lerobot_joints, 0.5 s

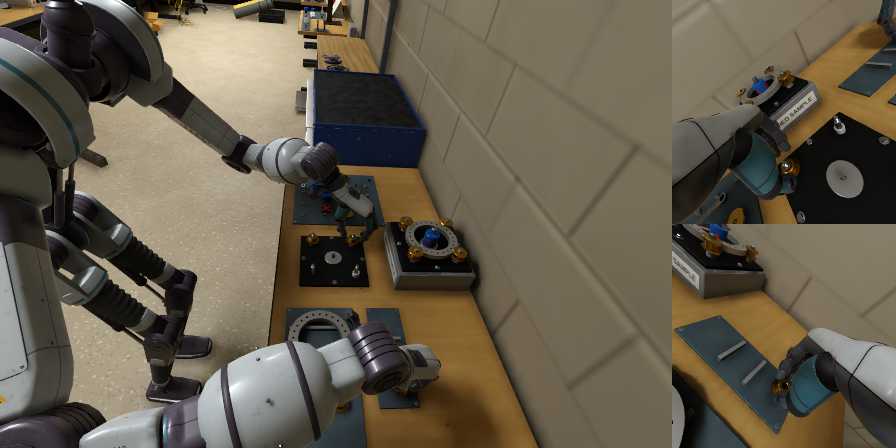R joints 53 54 -31 92 56 -58 6, 766 -416 839, -1 0 -100, 97 26 -1, 18, tips 21 40 153, 33 77 154, 9 79 154. L joints 53 23 -41 111 17 -85 35, 697 27 859, 2 -1 -100, -98 20 -3, 39, tips 22 -29 153, 33 -87 155, 9 -88 155. Torso joints 481. Base. Camera 548 -707 1554, 9 74 -66, 100 -5 8
{"right_j1.pos": 53.0, "right_j2.pos": 53.8, "right_j3.pos": -31.5, "right_j4.pos": 92.0, "right_j5.pos": 56.3, "right_j6.pos": -58.5, "right_j7.pos": 5.7, "right_grip.pos": 15, "right_thumb_x.pos": 21.3, "right_thumb_y.pos": 39.6, "right_thumb_z.pos": 153.0, "right_index_x.pos": 33.3, "right_index_y.pos": 76.6, "right_index_z.pos": 154.4, "right_middle_x.pos": 8.8, "right_middle_y.pos": 79.3, "right_middle_z.pos": 154.0, "left_j1.pos": 52.8, "left_j2.pos": 23.3, "left_j3.pos": -40.8, "left_j4.pos": 111.3, "left_j5.pos": 17.3, "left_j6.pos": -84.5, "left_j7.pos": 35.3, "left_grip.pos": 32, "left_thumb_x.pos": 21.7, "left_thumb_y.pos": -28.5, "left_thumb_z.pos": 152.9, "left_index_x.pos": 33.5, "left_index_y.pos": -87.2, "left_index_z.pos": 154.6, "left_middle_x.pos": 8.5, "left_middle_y.pos": -87.8, "left_middle_z.pos": 154.6, "t1.pos": 481.0, "forward.pos": 0.0, "left.pos": 0.0, "turn_left.pos": 0.0}

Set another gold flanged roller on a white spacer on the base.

{"right_j1.pos": 55.6, "right_j2.pos": 50.3, "right_j3.pos": -34.4, "right_j4.pos": 104.4, "right_j5.pos": 48.3, "right_j6.pos": -67.6, "right_j7.pos": 19.0, "right_grip.pos": 1, "right_thumb_x.pos": 22.4, "right_thumb_y.pos": 49.3, "right_thumb_z.pos": 150.5, "right_index_x.pos": 33.2, "right_index_y.pos": 70.8, "right_index_z.pos": 152.6, "right_middle_x.pos": 8.8, "right_middle_y.pos": 74.7, "right_middle_z.pos": 152.6, "left_j1.pos": 49.5, "left_j2.pos": 27.9, "left_j3.pos": -33.4, "left_j4.pos": 118.7, "left_j5.pos": 12.8, "left_j6.pos": -95.6, "left_j7.pos": 47.2, "left_grip.pos": 33, "left_thumb_x.pos": 21.5, "left_thumb_y.pos": -27.8, "left_thumb_z.pos": 153.0, "left_index_x.pos": 34.0, "left_index_y.pos": -87.2, "left_index_z.pos": 154.1, "left_middle_x.pos": 8.5, "left_middle_y.pos": -87.8, "left_middle_z.pos": 154.2, "t1.pos": 481.2, "forward.pos": 0.0, "left.pos": 0.0, "turn_left.pos": 0.0}
